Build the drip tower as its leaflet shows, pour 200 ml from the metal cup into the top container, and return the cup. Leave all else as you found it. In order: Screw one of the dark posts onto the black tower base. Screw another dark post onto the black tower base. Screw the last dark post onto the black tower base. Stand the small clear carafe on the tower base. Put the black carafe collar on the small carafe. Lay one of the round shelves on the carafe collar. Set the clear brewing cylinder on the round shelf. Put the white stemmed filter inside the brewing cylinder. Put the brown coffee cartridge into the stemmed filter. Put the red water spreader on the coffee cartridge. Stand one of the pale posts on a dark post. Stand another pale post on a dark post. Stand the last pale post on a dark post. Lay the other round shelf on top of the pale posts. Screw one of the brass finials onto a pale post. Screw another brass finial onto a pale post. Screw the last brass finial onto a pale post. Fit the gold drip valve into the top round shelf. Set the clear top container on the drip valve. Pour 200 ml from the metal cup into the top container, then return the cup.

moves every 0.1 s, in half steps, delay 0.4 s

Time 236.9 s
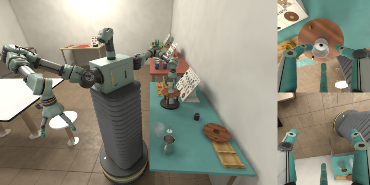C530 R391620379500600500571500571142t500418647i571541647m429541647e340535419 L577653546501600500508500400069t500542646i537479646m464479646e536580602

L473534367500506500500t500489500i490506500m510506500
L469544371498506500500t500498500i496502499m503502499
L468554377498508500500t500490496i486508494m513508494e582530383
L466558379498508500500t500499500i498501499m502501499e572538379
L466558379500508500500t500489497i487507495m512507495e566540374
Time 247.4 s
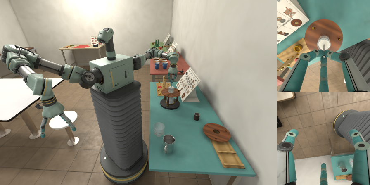C530 R391620379500600500571500571142t500418647i571541647m429541647e340536420 L578643550501600500491500400001t500509645i507496646m493496645e532585604

L498514500
L498512500
L498512500
L498512502
L498512502e498510500
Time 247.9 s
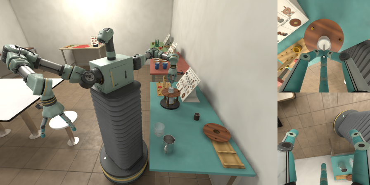C530 R391620379500600500571500571142t500418647i571541647m429541647e340536420 L578646550501600500491500400001t500509645i507496646m493496645e532585604

L500512502m509506495
L500512500
L498514500
L498512500
L498512500t500493497i492505496
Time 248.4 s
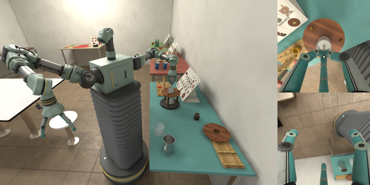C530 R391620379500600500571500571142t500418647i571541647m429541647e340536420 L578649550501600500491500400001t500509645i507496646m493496645e532586604

L498512500
L498510500i493505496m508505495
L498508502t500494497i494504496m507504496
L498508502t500495498i495503497m506504497
L498508502t500496498m505503497
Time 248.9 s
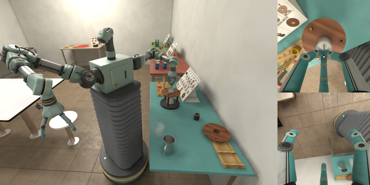C530 R391620379500600500571500571142t500418647i571541647m429541647e340535419 L578652550501600500491500400001t500509645i507496646m492496646e533587604

L498506500i496502498
L498496500m504503498
hold
Lt500497498
hold
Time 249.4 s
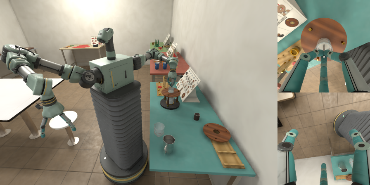C530 R391620379500600500571500571142t500418647i571541647m429541647e340535419 L578655550501600500491500400002t500509646i507496646m492496646e533587604

hold
L498498502
Lt500498499i498502498m503502498
Lt500499500i499500500m501500500
Lt500501500i501499500m499499500
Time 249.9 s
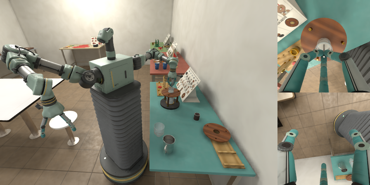C530 R391620379500600500571500571142t500418647i571541647m429541647e340535419 L578654550501600500491500400002t500510646i507496646m492495646e533587604

Lt500502500i502498500m497498500
Lt500504500i503498500m496498500
Lt500506500i506496500m495497500
Li506497500m495497500
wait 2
Lt500500501
hold
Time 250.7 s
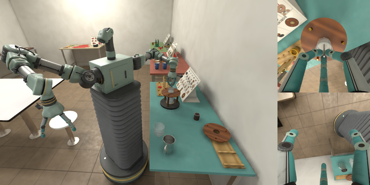C530 R391620379500600500571500571142t500418647i571541647m429541647e340535419 L578654551501600500491500400010t500514646i510494646m488493646e533587604

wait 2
L498480500
L500462500
L504444494
L509438484
L529444459
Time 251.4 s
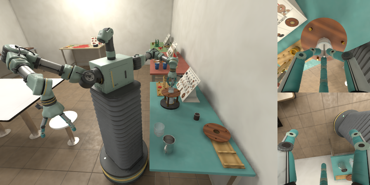C530 R391620379500600500571500571142t500418647i571541647m429541647e340535419 L578654551501600500491500400018t500517647i515491646m485491646e533587604

L550454434t500505500i504498501m497498501
L571476409t500513500i511494501m489494501
L580498397t500521499i518490500m482490500
L584524395t500519500i517490500m483490500
L582542399
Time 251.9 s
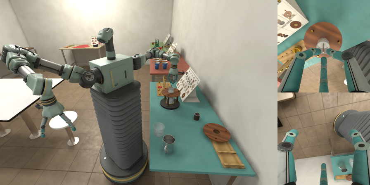C530 R391620379500600500571500571142t500418647i571541647m429541647e340535419 L580644547501600500490500400019t500517647i515491646m485491646e535585603

L577560405500500500500t500505500
L571572409
L567582414e569516402
L565588414e562520398
L563590416e556524394
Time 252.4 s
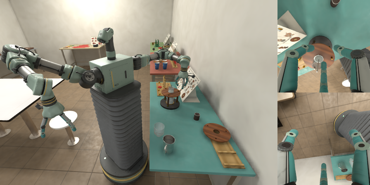C530 R392620378500600500571500571142t500418647i571541647m429541647e340535419 L598647526500600501491501400062t500540647i534481647m466481647e556584586

L561592416
L559592416
L557592418
L553594420
L549592426
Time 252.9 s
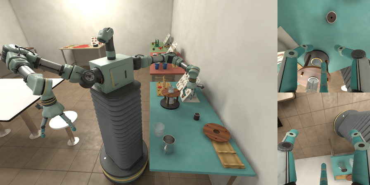C530 R391620379500600500571500571142t500418647i571541647m429541647e340535420 L611663509500600501491501400064t500540647i535480647m465480647e571588565

L538580443
L525562461
L511536482
hold
L500502502
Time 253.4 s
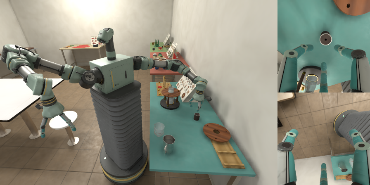C530 R391620379500600500571500571142t500418647i571541647m429541647e340535420 L624685490500600501491501400065t500540647i535480647m465480647e578598540

hold
hold
hold
hold
L500510502
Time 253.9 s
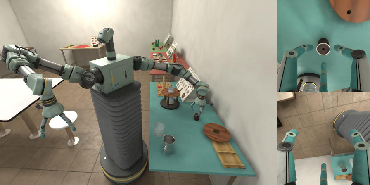C530 R391620379500600500571500571142t500418647i571541647m429541647e340535420 L626691487500600500491500400065t500540647i535480647m465480647e579604530

L500520502
L500530502
L498532500
L498530502
L498522502
L498514502
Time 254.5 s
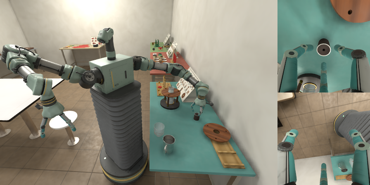C530 R391620379500600500571500571142t500418647i571541647m429541647e340535420 L627693487500600500491500400065t500540647i535480647m465480647e578605530

hold
hold
hold
Lt500496500i496502500m504502500
Lt500488500i489506500m510506500
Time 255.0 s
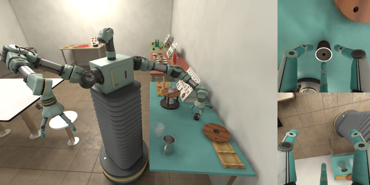C530 R391620379500600500571500571142t500418647i571541647m429541647e340535420 L627699487500600500490500400065t500540647i535480647m465480647e577609527

Lt500488500m510506500
Lt500495499i493504498m506504498
Lt500498500i497502500m502501500
Lt500495499i493504498m507504498
Lt500487496i486508495m514508495
Lt500482493i479512490m522513490
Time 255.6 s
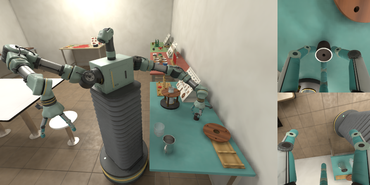C530 R391620379500600500571500571142t500418647i571541647m429541647e340535420 L627699487500600500490500400045t500530647i526485647m473484647e577609527

Lm520512491
Lt500486495i483511492m518510492
Lt500487496i484510493m517509493
Li485510493
Lt500488496i485510494
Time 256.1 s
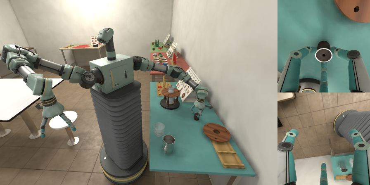C530 R391620379500600500571500571142t500418647i571541647m429541647e340535420 L627699487500600500490500400042t500529646i524485646m474485646e577609527

Li486509494m516508494
Lt500489496i487509494m515508494
L498486500i487508495m514508495
L496468496t500490496i488508495
L490440486
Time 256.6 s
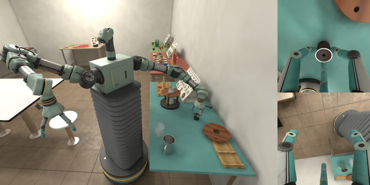C530 R391620379500600500571500571142t500418647i571541647m429541647e340535420 L627699487500600500490500400042t500529646i524486646m474486646e577609527

L477416469
L466396453t500489496
L458386441500500502500t500488496i486509494m515508494
L454382434m516509494
L452384432
L449386430
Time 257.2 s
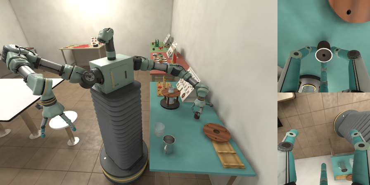C530 R391620379500600500571500571142t500418647i571541647m429541647e340535420 L626692485501600500490500400042t500529646i525486646m474486646e579605530

L447386428
L445388426
L443390424
L441394422
L439398420
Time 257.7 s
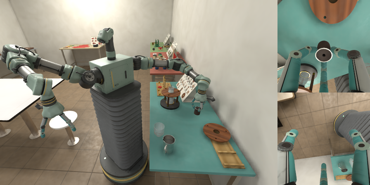C530 R391620378500600500571500571142t500418647i571541647m429541647e340535420 L617668471500600500490500400042t500529646i525486646m474486646e580592529

L435410414
L431428408
L431456404m515508494
L433486406
L443514420
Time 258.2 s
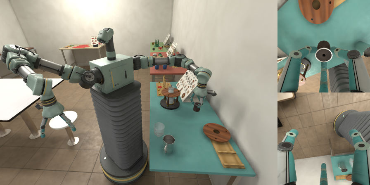C530 R391620378500600500571500571142t500418647i571541647m429541647e340535420 L605646455500600500491500400042t500529646i525486646m474486646e581581521

L458534441
L477534467
L490522488
hold
hold
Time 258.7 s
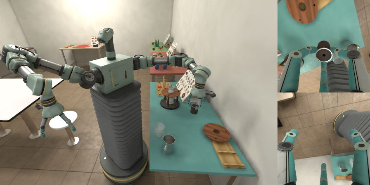C530 R391620378500600500571500571142t500418647i571541647m429541647e340535420 L591638435500600501490501400042t500529646i525486646m474486646e579576504

hold
L498498502
B500500501
B498503509
B494507523
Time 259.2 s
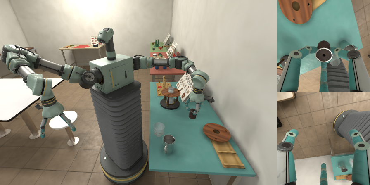C530 R391620378500600500571500571142t500418647i571541647m429541647e340535420 L588643430500600500490500400042t500529646i525486646m474486646e578579500

B488513539
L502496512498500500500 B484517554
B481521565
B479522572
B478523574
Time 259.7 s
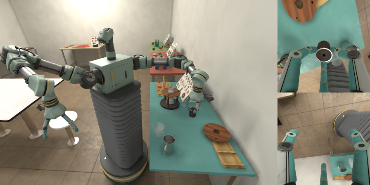C530 R396621378500600501568500573142t500418647i571541647m429541647e342535419 L591643438500600501494501400042t500529646i525486646m474486646e578579505

B478522572
B481520565
B484516555
B488512541
B493508524
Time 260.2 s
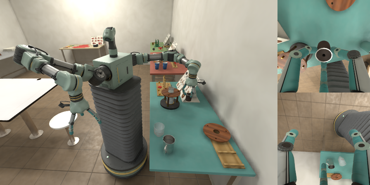C530 R424620386500600500549500587142t500418647i571541647m429541647e361535412 L599643490500600500518500402042t500529646i525486646m474486646e571579549

B498504511
B502506514
B504512528
B506519545
B507524559
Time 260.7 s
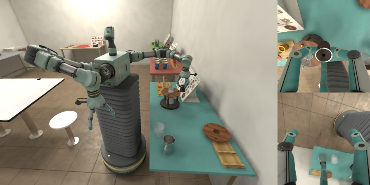C530 R440620393500600500535500594142t500418647i571541647m429541647e376535409 L597643523500600499533500406042t500529646i525486646m474486646e559580581

B508529569
B508532574
L496496500 B508532574
Li487509495m514509494 B507530570
B506526562
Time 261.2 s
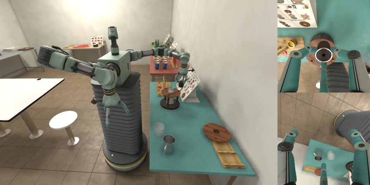C530 R463620400500600500521500598142t500418647i571541647m429541647e394535408 L601643551500600500546500411042t500529646i525486646m474486646e555580600

B505521550
B504514536
B502507519
hold
hold
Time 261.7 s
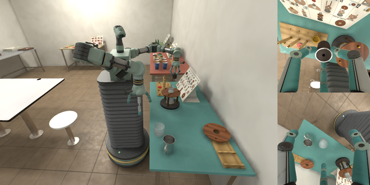C530 R496620421500600500499500600142t500418647i571541647m429541647e430535414 L597643599500600500564500423042t500529646i525486646m474486646e539579640

hold
hold
hold
hold
hold
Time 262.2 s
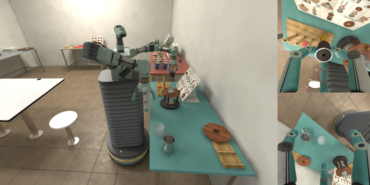C530 R504620428500600500492500600142t500418647i571541647m429541647e439535416 L593643611500600500569500428042t500529646i525486646m474486646e533579649

hold
hold
L493490484
L487484468
L480472441
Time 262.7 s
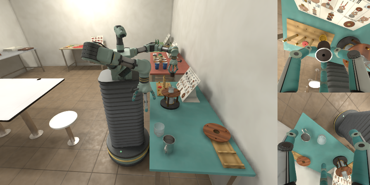C530 R504620428500600500492500600142t500418647i571541647m429541647e439535416 L593643612500600500569500428042t500529646i525486646m474486646e533579649

L473464419
L470454401
L468450393
L468450389
L468450387500498500500
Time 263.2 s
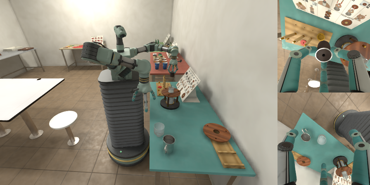C530 R504620428500600500492500600142t500418647i571541647m429541647e439535416 L591640605500600500569500428042t500529646i525486646m474486646e534578648

L470456387
L470462385
L470476383
L468492383
L470514389
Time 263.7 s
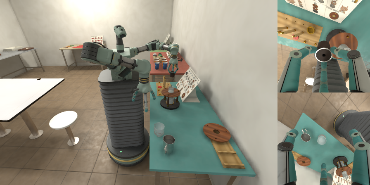C530 R504620428500600500492500600142t500418647i571541647m429541647e439535416 L585631582500600500570500428042t500529646i525486646m474486646e539573638

L473530403
L480540431
L486538456e513536462
L491528482
hold
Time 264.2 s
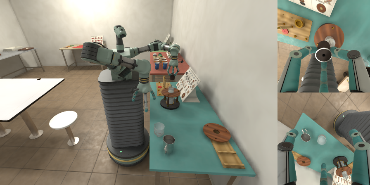C530 R504620428500600500492500600142t500418647i571541647m429541647e439535416 L580629558500600501570500429042t500529646i525486646m474486646e545571621

hold
hold
hold
hold
hold
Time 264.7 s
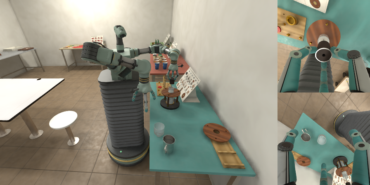C530 R504620428500600500492500600142t500418647i571541647m429541647e439535416 L578635550500600500570500429042t500529646i525486646m474486646e548576614

L498496504
hold
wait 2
L496498502
L496502502
L496506502
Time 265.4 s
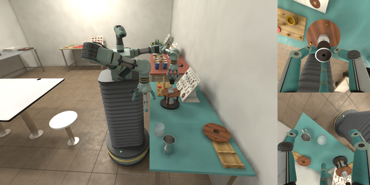C530 R504620428500600500492500600142t500418647i571541647m429541647e439535416 L578635550500600500570500429042t500529646i525486646m474486646e548576614

L498510504
L498512504
L498510502
L498508502
L498508502
L498508502
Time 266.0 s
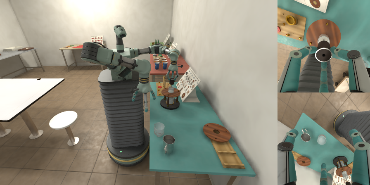C530 R504620428500600500492500600142t500418647i571541647m429541647e439535416 L578637550500600500570500429042t500529646i525486646m474486646e548577614

L498510502
L496510502
L496512502
L496512504
L498512504
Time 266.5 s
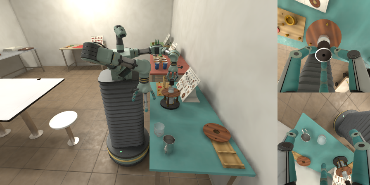C530 R504620428500600500492500600142t500418647i571541647m429541647e439535416 L578639550500600500570500429042t500529646i525486646m474486646e548579614

L498512504
L498512502
L498512502
L498512502
L498512502
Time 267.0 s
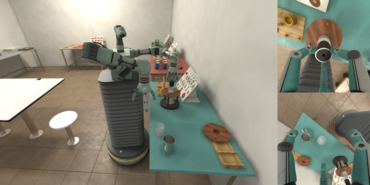C530 R504620428500600500492500600142t500418647i571541647m429541647e439535416 L578642551500600500570500428042t500529646i525486646m474486646e548581615

L498512502
L498510502
L496510502
L496510502
L496512502
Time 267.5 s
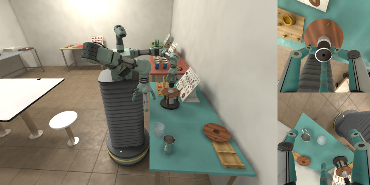C530 R504620428500600500492500600142t500418647i571541647m429541647e439535416 L578645551500600500570500428042t500529646i525486646m474486646e548583615

L498512502
L498512502
L498512502
L498512502
L498512502
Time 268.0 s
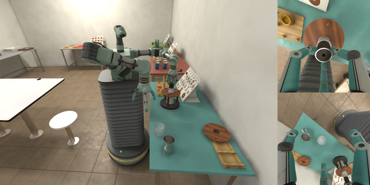C530 R504620428500600500492500600142t500418647i571541647m429541647e439535416 L578648551500600500570500429042t500529646i525486646m474486646e548585615

L498512502
L496512502
L496512502
L496512502
L498510502
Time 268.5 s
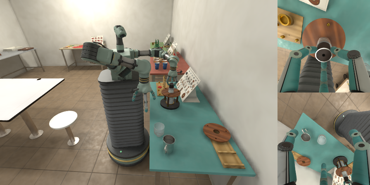C530 R504620428500600500492500600142t500418647i571541647m429541647e439535416 L578651551500600500570500429042t500529646i525486646m474486646e548587614

L498510502
L498512502
L498512502
L498512502
L498510502
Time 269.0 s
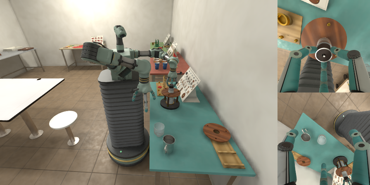C530 R504620428500600500492500600142t500418647i571541647m429541647e439535416 L578654551500600500570500429042t500529646i525486646m474486646e548589614

L496510502
L496508502
L498508502
L498496502
hold
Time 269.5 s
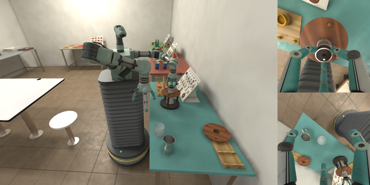C530 R504620428500600500492500600142t500418647i571541647m429541647e439535416 L578657551500600500570500429042t500529646i525486646m474486646e548591614

hold
hold
hold
hold
hold
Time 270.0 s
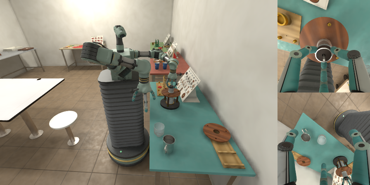C530 R504620428500600500492500600142t500418647i571541647m429541647e439535416 L578658551500600500570500429042t500529646i525486647m475486646e548591614

Lt500493498i492505497m508505497
L498498502t500499500i499501500m501501500
Lt500501500i501499500m499499500
Lt500503500i502499500m498499500
Lt500503500i503498500m497498500
Lt500507500i507496500m494496500
hold
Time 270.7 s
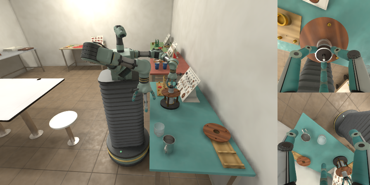C530 R504620428500600500492500600142t500418647i571541647m429541647e439535416 L578657551500600500570500429044t500530647i526486647m474485646e548591614

hold
hold
hold
hold
hold
